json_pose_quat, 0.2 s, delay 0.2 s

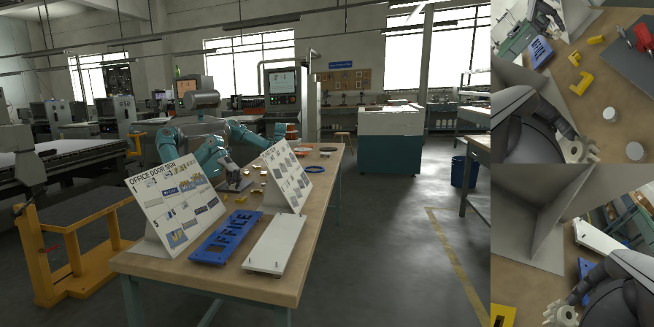R 626 -174 100, 0 0 -100, 100 0 0, 21, tips 15 20 124, 15 67 125, 7 45 63. L 515 207 99, 1 0 -100, -49 87 0, 19, tips 15 -22 124, 16 -67 125, 7 -44 64. Base. Camera 1691 -970 518, -75 62 -23, 64 76 -6
{"right": {"position": [0.626, -0.174, 0.100], "rotation": [0.000, 0.707, 0.707, -0.002], "gripper": 0.021, "thumb": [0.015, 0.020, 0.124], "index": [0.015, 0.067, 0.125], "middle": [0.007, 0.045, 0.063]}, "left": {"position": [0.515, 0.207, 0.099], "rotation": [0.004, -0.254, 0.967, 0.001], "gripper": 0.019, "thumb": [0.015, -0.022, 0.124], "index": [0.016, -0.067, 0.125], "middle": [0.007, -0.044, 0.064]}, "base": [0.000, 0.000, 0.000]}

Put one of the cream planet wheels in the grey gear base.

{"right": {"position": [0.626, -0.175, 0.100], "gripper": 0.006, "thumb": [0.015, 0.029, 0.123], "index": [0.016, 0.057, 0.123]}, "left": {"position": [0.478, 0.090, 0.097], "rotation": [-0.001, -0.005, 1.000, -0.001], "gripper": 0.005, "thumb": [0.016, -0.031, 0.123], "index": [0.016, -0.058, 0.123], "middle": [0.007, -0.045, 0.063]}}
